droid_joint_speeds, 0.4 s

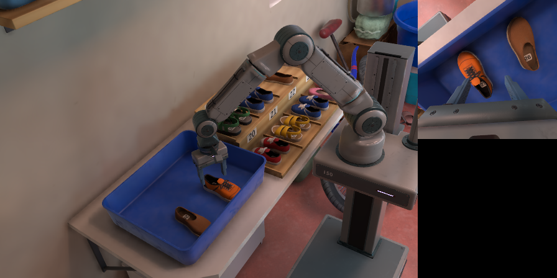R joints 48 34 6 97 -4 49 -104, 445 -368 127, 0 0 -100, 89 -45 0, 72. Torso joints 609. Base. Camera 1201 318 1076, -59 -53 -61, -59 80 -12

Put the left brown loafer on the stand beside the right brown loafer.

[-0.15, 0.52, 0.14, -0.88, -0.15, 0.38, -0.33, 0.34, 0.000, 0.000, 0.000, 0.000]
